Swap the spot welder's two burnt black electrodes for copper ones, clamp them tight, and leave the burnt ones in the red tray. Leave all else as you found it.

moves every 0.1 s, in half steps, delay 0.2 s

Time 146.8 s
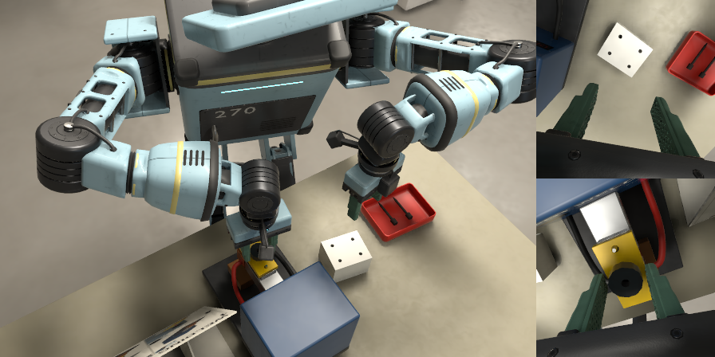C552 R497733385500600500417500444042e420664389 L547714400500600500574500568058e612662441

R501496498500396500500e497512496
R500500500500396500500e499514497
R499502502500396500500e497516496
R500498500501394498500e496510498
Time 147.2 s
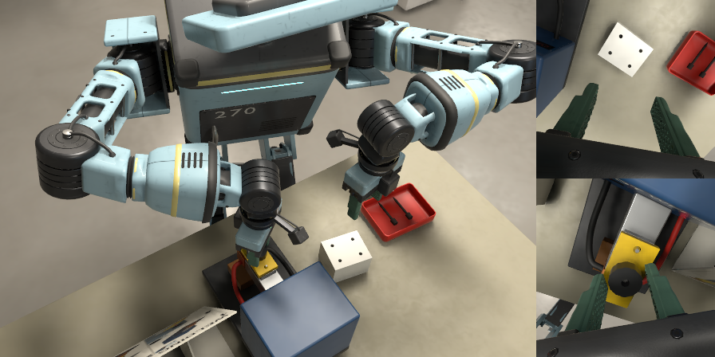C552 R496734385499600501472500404042e420667388 L547714400500600500574500568058e613662441

R500502500500394500500
R501500498500396500500
R499502502500396500500
R500500500500396500500
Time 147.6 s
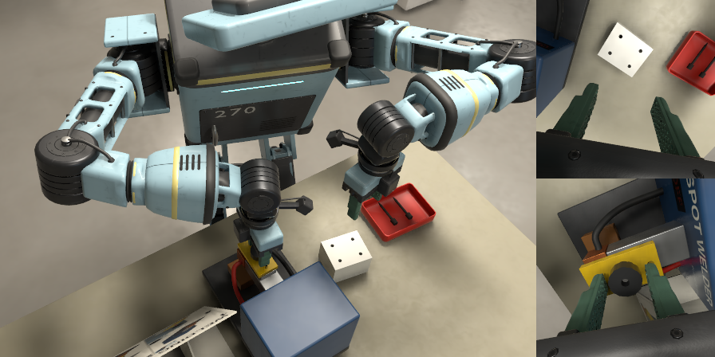C552 R496734385499600500550500413042e420670388 L547714400500600500574500568058e612662441

R500500500500396500500e501508498
R500500500500396500500e503504499
R500498500500424500500
R500500500500466500500
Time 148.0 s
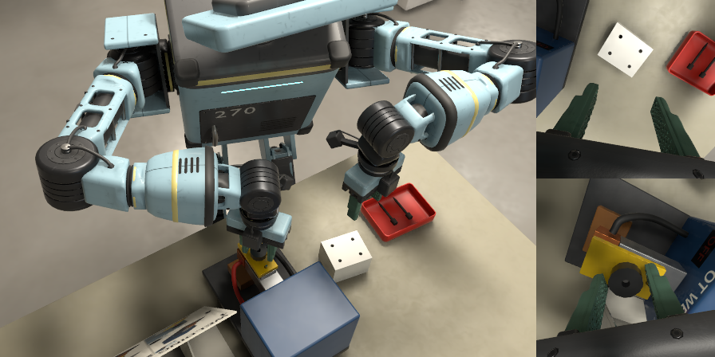C552 R496734385499600500597500475042e419673387 L547714400500600500574500568058e613663441

R500502500
hold
R500500500500500500460
R500500500500500500460
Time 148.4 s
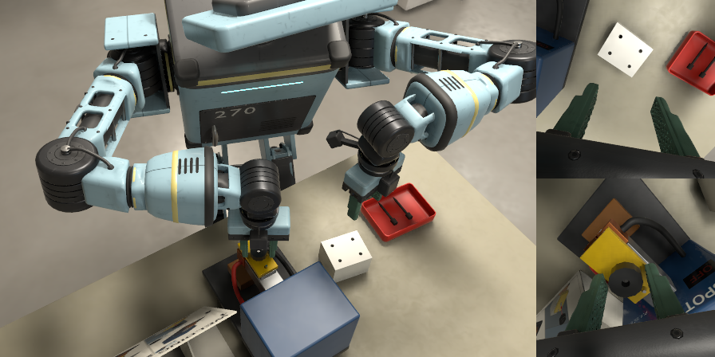C552 R496734385500600499600500500042e419674387 L547714400500600500574500568058e613663441

R500500500500500500465
hold
hold
R500500500500526500500
R500500500500566500500
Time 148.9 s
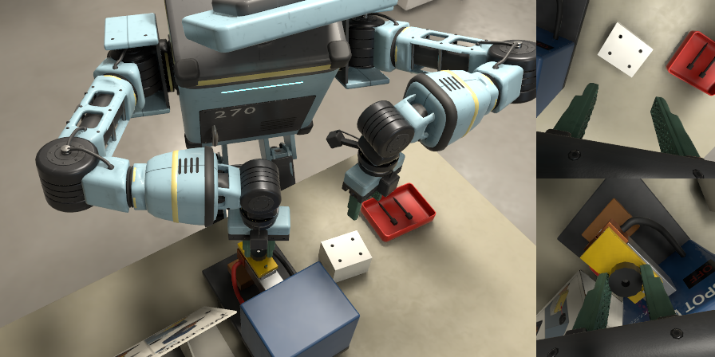C552 R496734385500600499600500500032e419674387 L547714400500600500574500568058e613663441

R500500500500590500500
R500500500500596500500e501486503
R500500500500596500500e501484503
R500500500500596500500e501488503
